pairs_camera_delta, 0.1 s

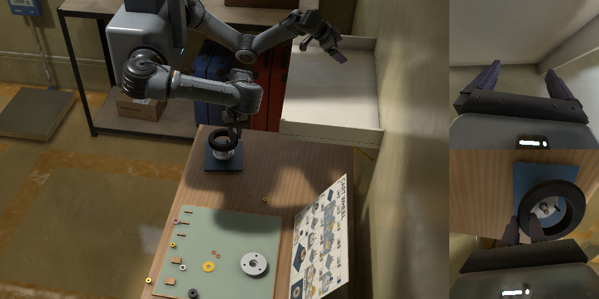R 43 -58 2013, 2 73 69, -98 16 -15, 24. L 441 -383 1841, 66 32 68, -5 -88 47, 94. Base. Camera 1459, -2 -73 -69

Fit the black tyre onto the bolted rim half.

R: position x=+1 y=+19 z=+17 rotation rx=+0.0 ry=-0.1 rz=+0.1 grip=-11 | L: position x=+0 y=+0 z=+0 | base forward=+0 left=+0 turn_left=+0.0
